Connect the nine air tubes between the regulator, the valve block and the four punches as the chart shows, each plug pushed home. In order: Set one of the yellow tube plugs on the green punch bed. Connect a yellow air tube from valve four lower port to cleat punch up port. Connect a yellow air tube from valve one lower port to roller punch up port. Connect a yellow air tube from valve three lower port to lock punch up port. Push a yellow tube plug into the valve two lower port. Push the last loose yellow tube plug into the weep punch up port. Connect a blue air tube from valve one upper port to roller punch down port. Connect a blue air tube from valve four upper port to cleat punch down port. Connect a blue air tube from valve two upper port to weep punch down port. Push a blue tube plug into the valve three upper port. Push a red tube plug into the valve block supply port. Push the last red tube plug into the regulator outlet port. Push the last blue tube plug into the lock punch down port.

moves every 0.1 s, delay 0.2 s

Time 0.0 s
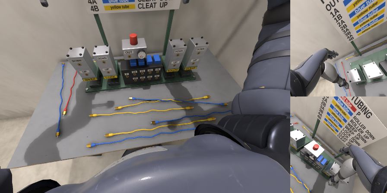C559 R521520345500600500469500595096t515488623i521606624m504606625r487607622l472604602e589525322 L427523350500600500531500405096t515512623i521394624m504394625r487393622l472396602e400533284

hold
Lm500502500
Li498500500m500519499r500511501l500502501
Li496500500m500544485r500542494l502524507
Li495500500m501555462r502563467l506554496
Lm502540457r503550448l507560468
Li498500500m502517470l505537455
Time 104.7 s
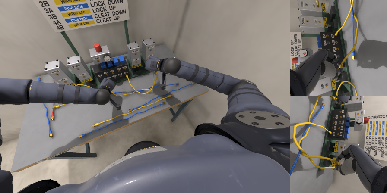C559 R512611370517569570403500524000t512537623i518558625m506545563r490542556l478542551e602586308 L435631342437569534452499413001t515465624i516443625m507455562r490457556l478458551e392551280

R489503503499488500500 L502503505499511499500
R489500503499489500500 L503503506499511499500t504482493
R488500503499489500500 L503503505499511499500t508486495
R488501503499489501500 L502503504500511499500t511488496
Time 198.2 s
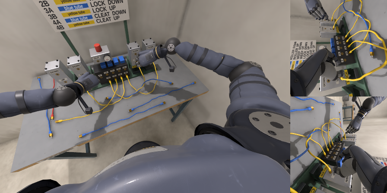C559 R493605371464571560415501448013t515527624i515566625m506544574r490540566l479539559e599572318 L423611335452570553431507428012t515472625i515434625m507456574r490460566l479461559e370543250

L479505482499487502500e494514485
L478508482498486502500e496510490
L477508483499485502500
L477509483499485502500
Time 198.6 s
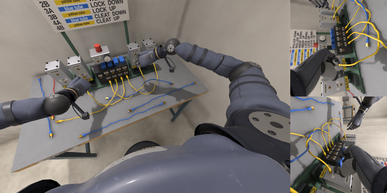C559 R493605371464571560415501448013t515527624i515566625m506544574r490540566l479539559e599572318 L413611326442569543445507417012t515472625i515434625m507456574r490460566l479461559e367546241

L477509483498486502500
L477508483498486502500
L476508482499486502500
L475509483499486502500
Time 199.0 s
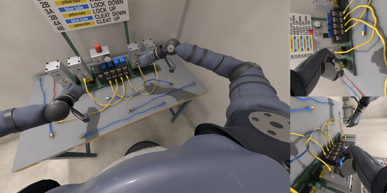C559 R493605371464571560415501448013t515527624i515566625m506544574r490540566l479539559e599572318 L402615318433568528465504406012t515472625i515434625m507456574r490460566l479461559e366550238

L475508484499486502500e499501496
L477508484498485502500
L478508484498486502500
L477510483499487501500
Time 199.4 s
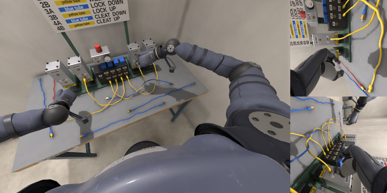C559 R493605371464571560415501448013t515527624i515566625m506544574r490540566l479539559e599572318 L391619310427567512485502401012t515472625i515434625m507456574r490460566l479461559e365552235

L476514483499488501500
L474517484499489501500e498511487
L475519485500491501500
L477519486500493501500
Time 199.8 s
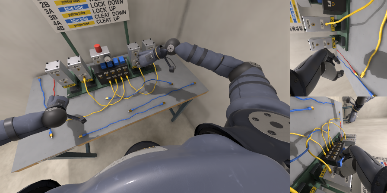C559 R493605371464571560415501448013t515527624i515566625m506544574r490540566l479539559e599572318 L382623302425566497503500400012t515472625i515434625m507456574r490460566l479461559e364554231

L481516489500495501500
L485513492500496501500
L491509495501497500500
hold
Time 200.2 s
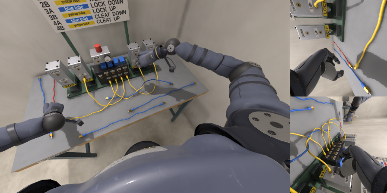C559 R493605371464571560415501448013t515527624i515566625m506544574r490540566l479539559e599572318 L371631295425565487517499401012t515472625i515434625m507456574r490460566l479461559e364557226

hold
hold
hold
L500502499t500502500i500498500
L500505499
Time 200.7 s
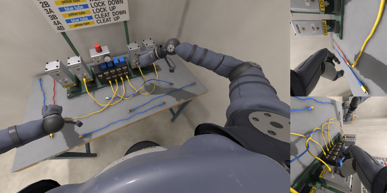C559 R493605371464571560415501448013t515527624i515566625m506544574r490540566l479539559e599572318 L369634294425565485519500402012t515472625i515434625m507456574r490460566l479461559e364558225

L500509499
L501511499499500501500
L501513500
L501515501
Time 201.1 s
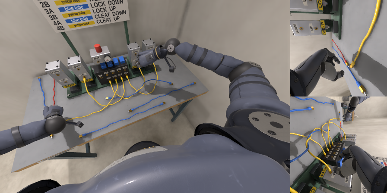C559 R493605371464571560415501448013t515527624i515566625m506544574r490540566l479539559e599572318 L369637293425564485519500402015t515474625i515432625m507456574r490460566l479461559e364559226

L501515500e502512502
L501514499500501500500e502511501
L501514498
L501513499
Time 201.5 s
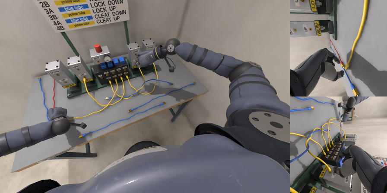C559 R493605371464571560415501448013t515527624i515566625m506544574r490540566l479539559e599572318 L369643293425564485519499402015t515474625i515432625m507456574r490460566l479461559e365563229

L500510499
L500506499
L500503500
hold
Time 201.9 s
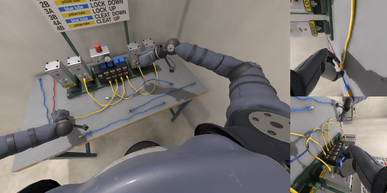C559 R493605371464571560415501448013t515527624i515566625m506544574r490540566l479539559e599572318 L369648293424564485519499402015t515474625i515432625m507456574r490460566l479461559e366566230

hold
L501501500
L502503500
hold
hold
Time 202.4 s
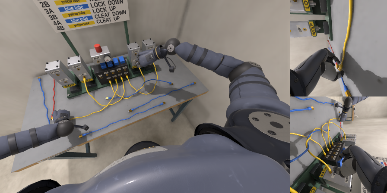C559 R493605371464571560415501448013t515527624i515566625m506544574r490540566l479539559e599572318 L369649293424564485519500402015t515474625i515432625m507456574r490460566l479461559e366566231

hold
Lt501490500i501508500
Lt501496499i501503499
Lt501490498i501509498m500500498r500500498l500500499
Lt501490497i501510497m500500497r500500497l501500497
Lm500500497r500500497
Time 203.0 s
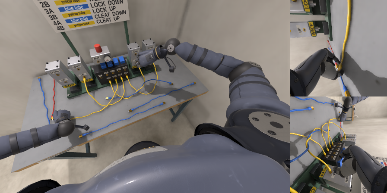C559 R493605371464571560415501448013t515527624i515566625m506544574r490540566l479539559e599572318 L370649293424564485519500402008t515469625i516436625m507456574r490460566l479461559e366567231

Lm500500497r500500497l501499497
Lm500500497r500500497
Lm500500497r500500497l500500498
Lm500500497r500500497l500500498
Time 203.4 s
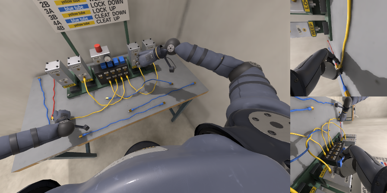C559 R493605371464571560415501448013t515527624i515566625m506544574r490540566l479539559e599572318 L370649293424564485519500402001t515465623i516441624m507456569r490460562l479460555e366567231

Lm500500497l500500498
Lm500500497r500499497l500499498
hold
Lm500500497l500499499
hold
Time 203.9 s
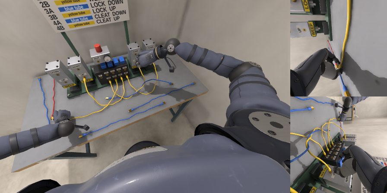C559 R493605371464571560415501448013t515527624i515566625m506544574r490540566l479539559e599572318 L370649293424564485519500402001t515465623i516441624m507456565r490460558l479460552e366567231

L500499500m499499498r500499499l500499499
L501496501
L502491501
L504484502r499499499
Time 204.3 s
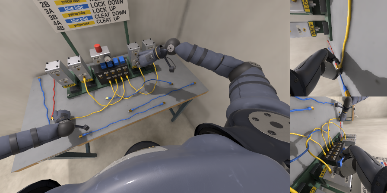C559 R493605371464571560415501448013t515527624i515566625m506544574r490540566l479539559e599572318 L370649293424564485519499402002t515465623i516441624m507456563r490459557l479459552e366567231

L506479504
L507479504500502500500
L508480504501504499500
L507482505501507499500e497489492
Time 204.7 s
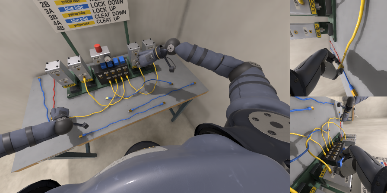C559 R493605371464571560415501448013t515527624i515566625m506544574r490540566l479539559e599572318 L372642295424564486518500402002t515465623i516441624m506455562r490458556l478458551e365565230

L505485506500509499500
L504487507500509499500
L504489506501509499500
L505490506501510499500
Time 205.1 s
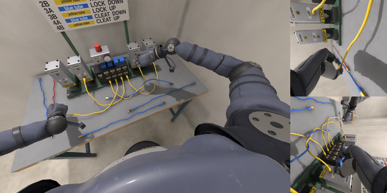C559 R493605371464571560415501448013t515527624i515566625m506544574r490540566l479539559e599572318 L375634297424565495507500400002t515465623i516441624m506455562r490458556l478458551e364560226

L505489506501511499500
L504489506501511498500
L505489506501510498500
L505489506501510499500
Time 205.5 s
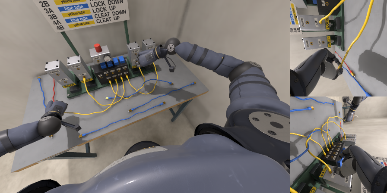C559 R493605371464571560415501448013t515527624i515566625m506544574r490540566l479539559e599572318 L377629301425566507491501400002t515465623i516441624m506455562r490458556l478458551e364558221

L505490506501511499500
L504489506501511498500
L503488506501510498500
L503490506501510499500
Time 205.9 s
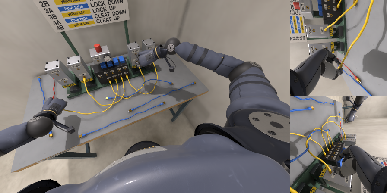C559 R493605371464571560415501448013t515527624i515566625m506544574r490540566l479539559e599572318 L379625304429568520476503403002t515465623i516441624m506455562r490458556l478458551e363555214

L503491507501510499500
L503493507500510499500
L502494507500511499500
L501495507500511499500
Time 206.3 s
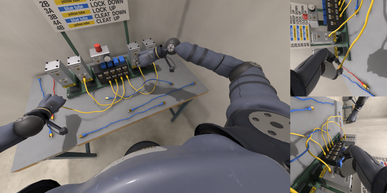C559 R493605371464571560415501448013t515527624i515566625m506544574r490540566l479539559e599572318 L380621307434569531461504408002t515465623i516441624m506455562r490458556l478458551e364554208

L501495507499510499500
L502497507499510500500
L501498508499511500500
L501499508499511500500
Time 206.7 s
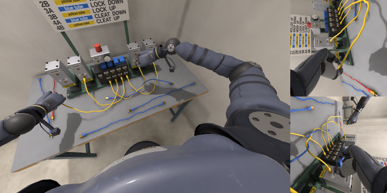C559 R493605371464571560415501448013t515527624i515566625m506544574r490540566l479539559e599572318 L382618311440570540447504415002t515465623i516441624m506455562r490458556l478458551e364553205

L502499507499510500500
L502499507499510500500
L501499508499510500500
L501498509499511500500
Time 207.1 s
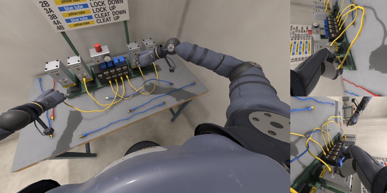C559 R493605371464571560415501448013t515527624i515566625m506544574r490540566l479539559e599572318 L382618314447570548434502425002t515465623i516441624m506455562r490458556l478458551e364553205

L501498509498511499500
L501498509498510499500
L501498508499510500500
L502499507499510500500e499492510
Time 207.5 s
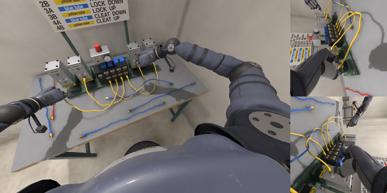C559 R493605371464571560415501448013t515527624i515566625m506544574r490540566l479539559e599572318 L383617318456572554423501436002t515465623i516441624m506455562r490458556l478458551e364551207

L502499507499509500500
L501499507499509500500
L500498508499509501500
L501498509499509500500
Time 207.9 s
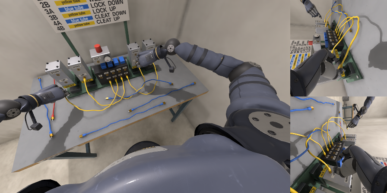C559 R493605371464571560415501448013t515527624i515566625m506544574r490540566l479539559e599572318 L384618322464572559415500448002t515465623i516441624m506455562r490458556l478458551e364548212

L500498511499508500500e499511508
L498499514500506500500
L495501517
L494501518
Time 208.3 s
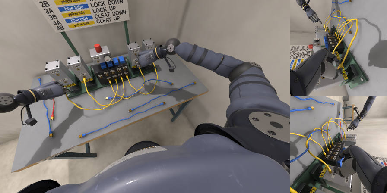C559 R493605371464571560415501448013t515527624i515566625m506544574r490540566l479539559e599572318 L384616327471573562409499458002t515465623i516441624m506455562r490458556l478458551e363549216

L495502515
L497501510
L499500504
hold
